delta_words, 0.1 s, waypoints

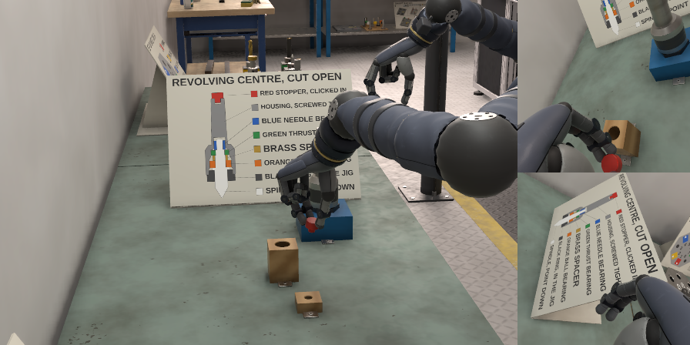R 278 391 1725, 0 100 0, -92 0 38, 47, tips 15 16 124, 24 78 126, 6 78 125, -10 40 66, -21 39 59. L 74 480 1240, 0 100 0, 65 0 -76, 16, tips 15 -28 124, 23 -58 125, 7 -58 125, -10 -40 60, -21 -40 54. Base. Camera 609, -1 31 95, 100 3 0

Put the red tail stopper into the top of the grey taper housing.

R right 0 ccw 1 close 1t500501500i500500500m500500500r500501499l500500500 L right 8 up 25 away 50 ccw 2 close 14t501490498i499505499m500505498r500499499l500499498 B500500500
